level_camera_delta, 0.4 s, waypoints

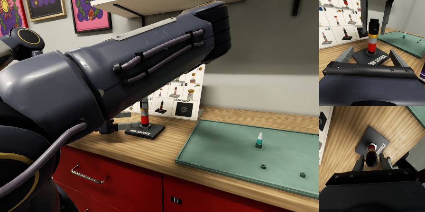R -65 170 604, 0 100 0, 25 0 -97, 45. L -114 225 584, 92 9 39, 39 0 -92, 110. Base. Camera 288, -1 29 96, 100 3 0

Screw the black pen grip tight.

R500500500500500500462 L500500500500500500500 B500500500
